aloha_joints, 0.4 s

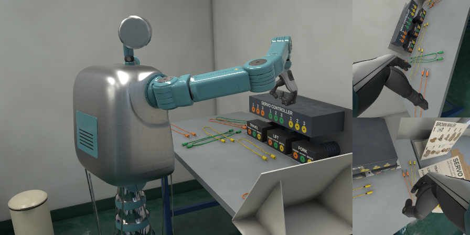R joints 110 52 -88 79 92 -108 107, 518 -347 311, -13 51 -85, 10 -84 -53, 12, tips 17 28 106, 17 66 108, 6 44 74. L joints 20 66 10 119 81 -83 -24, 439 382 261, 18 17 -97, -68 73 0, 96, tips 15 12 123, 21 -106 124, 4 -106 125. Torso joints 319. Base. Camera -636 -1184 653, 59 77 -26, 78 -62 -7
[0.357, 1.160, 0.173, 2.079, 1.415, -1.442, -0.427, 1.00, 0.015, 0.012, 0.123, 0.021, -0.106, 0.124, 0.004, -0.106, 0.125, 1.911, 0.909, -1.535, 1.372, 1.598, -1.889, 1.867, 0.12, 0.017, 0.028, 0.106, 0.017, 0.066, 0.108, 0.006, 0.044, 0.074, 0.319, 0.000, 0.000, 0.000]

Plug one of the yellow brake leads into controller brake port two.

[0.361, 1.161, 0.169, 2.083, 1.413, -1.443, -0.422, 1.00, 0.015, 0.012, 0.123, 0.021, -0.106, 0.124, 0.004, -0.106, 0.125, 1.911, 0.913, -1.534, 1.374, 1.597, -1.887, 1.866, 0.13, 0.017, 0.028, 0.107, 0.017, 0.066, 0.108, 0.006, 0.044, 0.074, 0.319, 0.030, 0.099, 0.115]
